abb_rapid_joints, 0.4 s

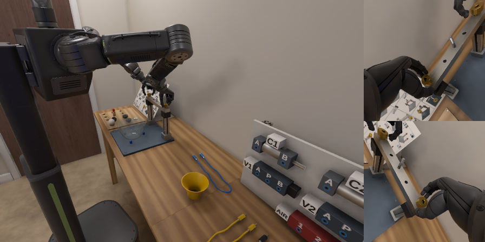R joints 103 41 -129 120 38 -51 91, 491 -128 227, 0 0 -100, 98 21 0, 34, tips 13 16 104, 20 63 105, 5 63 105, -8 34 56, -18 33 49. L joints 102 35 -129 103 55 -30 60, 544 97 226, -1 0 -100, -84 54 0, 34, tips 13 -16 104, 20 -63 105, 5 -63 105, -9 -34 55, -18 -33 49. Torso joints 851. Base. Camera -139 -853 590, 65 62 -44, 69 -72 2
T_ROB_R: MoveAbsJ [102.7,41.5,-129.1,119.9,38.2,-50.7,91.4], vmax, fine, tool0;
T_ROB_R: g_MoveTo 34.2;
T_ROB_R: Set_thumb [12.6,16.0,104.1];
T_ROB_R: Set_index [19.6,62.7,105.4];
T_ROB_R: Set_middle [5.3,62.7,105.2];
T_ROB_R: Set_ring [-8.3,33.7,55.5];
T_ROB_R: Set_little [-18.2,33.2,49.4];
T_ROB_L: MoveAbsJ [102.2,34.9,-128.5,103.3,55.1,-30.2,60.3], vmax, fine, tool0;
T_ROB_L: g_MoveTo 34.2;
T_ROB_L: Set_thumb [12.8,-15.9,104.0];
T_ROB_L: Set_index [20.0,-62.8,105.0];
T_ROB_L: Set_middle [5.4,-62.6,105.4];
T_ROB_L: Set_ring [-8.7,-34.0,55.1];
T_ROB_L: Set_little [-18.2,-33.2,49.4];
Set_torso [850.9];
Set_base [0.0,0.0,0.0];

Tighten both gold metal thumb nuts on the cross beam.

T_ROB_R: MoveAbsJ [104.4,45.7,-131.9,111.5,68.5,-22.1,28.3], vmax, fine, tool0;
T_ROB_R: g_MoveTo 34.8;
T_ROB_R: Set_thumb [12.2,15.3,104.8];
T_ROB_R: Set_index [19.5,61.9,105.6];
T_ROB_R: Set_middle [5.3,62.6,105.1];
T_ROB_R: Set_ring [-8.3,33.6,55.0];
T_ROB_R: Set_little [-17.4,33.3,50.1];
T_ROB_L: MoveAbsJ [94.8,30.6,-118.5,105.7,45.3,-63.5,99.0], vmax, fine, tool0;
T_ROB_L: g_MoveTo 34.4;
T_ROB_L: Set_thumb [12.9,-15.8,104.1];
T_ROB_L: Set_index [20.0,-62.7,105.0];
T_ROB_L: Set_middle [5.4,-62.5,105.4];
T_ROB_L: Set_ring [-8.8,-34.3,54.5];
T_ROB_L: Set_little [-17.3,-33.2,50.1];
Set_torso [852.9];
